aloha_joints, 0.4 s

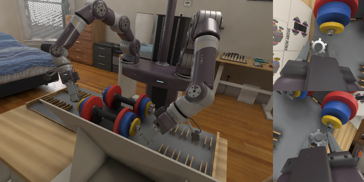R joints 17 36 20 85 -134 -51 -5, 515 -201 84, 14 54 -83, 68 56 48, 55. L joints 15 46 9 85 -127 -48 28, 567 186 82, 24 -55 -80, -95 4 -31, 52. Torso joints 628. Base. Camera 979 330 455, -81 -39 -43, -47 88 9
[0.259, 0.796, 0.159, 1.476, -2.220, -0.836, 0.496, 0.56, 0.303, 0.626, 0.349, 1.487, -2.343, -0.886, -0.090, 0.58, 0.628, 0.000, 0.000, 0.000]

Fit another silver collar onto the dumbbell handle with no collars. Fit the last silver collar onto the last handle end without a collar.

[0.324, 0.894, 0.162, 1.324, -2.227, -1.115, -0.093, 0.45, 0.356, 0.673, 0.394, 1.375, -2.257, -1.047, -0.786, 0.48, 0.628, 0.000, 0.000, 0.000]
